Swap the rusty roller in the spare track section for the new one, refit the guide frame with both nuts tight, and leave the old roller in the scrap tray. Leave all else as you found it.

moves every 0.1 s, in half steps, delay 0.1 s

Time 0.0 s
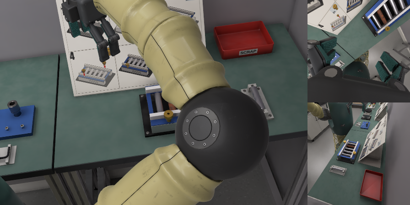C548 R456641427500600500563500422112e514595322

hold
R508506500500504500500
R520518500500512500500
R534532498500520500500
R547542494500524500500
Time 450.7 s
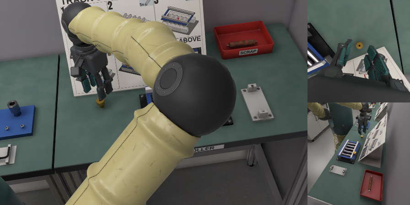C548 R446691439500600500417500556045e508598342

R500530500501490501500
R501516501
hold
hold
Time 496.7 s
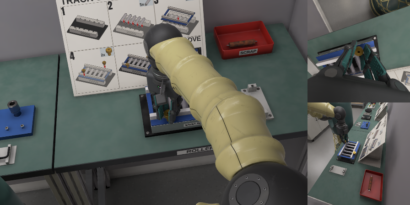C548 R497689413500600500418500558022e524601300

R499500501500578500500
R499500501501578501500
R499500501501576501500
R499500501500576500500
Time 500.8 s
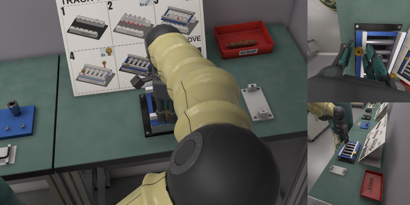C548 R496689413500600501504499600035e513588302

R499500501500442500500
R499500499500440500500
R500500500500440500500
R499502501500440500500
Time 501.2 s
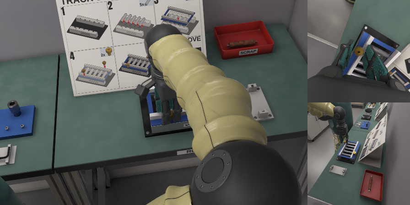C548 R496689413500600501459499591035e519595300

R500500503500440500500
R500500500500440500500
R500500500500440500500
R500500500499442499500
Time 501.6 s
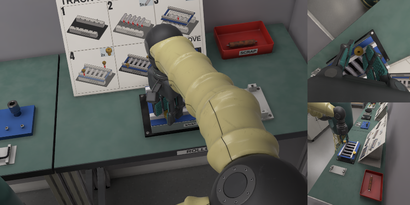C548 R497690413500600501422499563035e524601300

R499500501500442500500
R499500499500440500500
R500500500500440500500
R499500501500440500500
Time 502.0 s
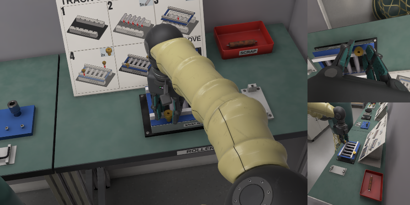C548 R497690413500600500402500522035e528607300

R499500501499440499500
R500500500500440500500
R501500499500454500500
R500500500500480500500
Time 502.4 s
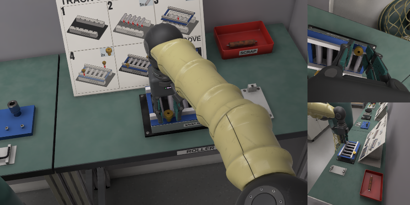C548 R497690413500600500402500479035e531612300

R497500500500496500500
hold
hold
R499500501
hold
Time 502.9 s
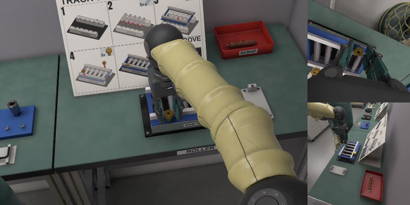C548 R497690413500600500403500478035e531612300

hold
hold
R500500500500500500465
hold
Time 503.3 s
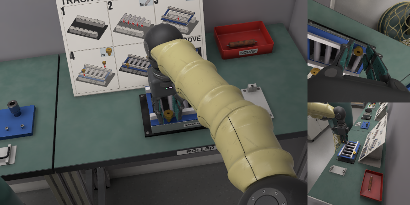C548 R496690413500600500403500478028e531612300

hold
hold
hold
hold
hold
R500500500
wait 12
R500500500500518500500
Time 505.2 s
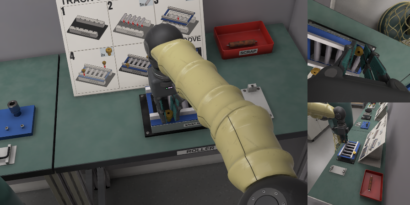C548 R497690413500600500403500478022e531612300

R499500501500550500500
R499500501500570500500
R500500500500576500500
R500500500500578500500
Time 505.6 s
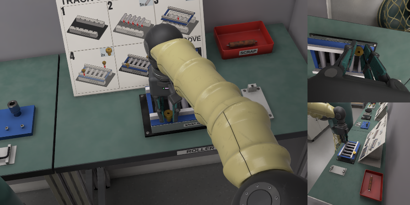C548 R497690413500600500401500517022e527606300

R500500500500578500500
R499500501500578500500
R499500501501578501500
R499500501501576501500
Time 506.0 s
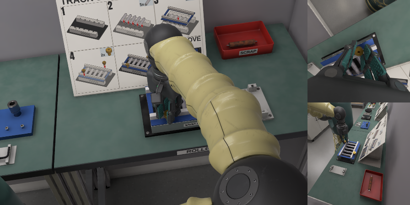C548 R497690413500600500429500570022e521598300

R499500501501576501500
R499500501501578501500
R499500501500578500500
R499500501500578500500
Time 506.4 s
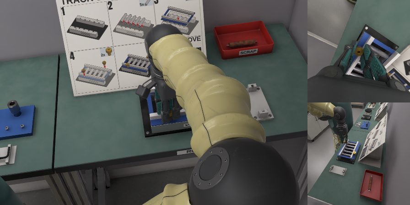C548 R497690413500600501480499598022e514590302

R499500501500576500500
R499500501500576500500
R499498501500578500500
R499498501500578500500
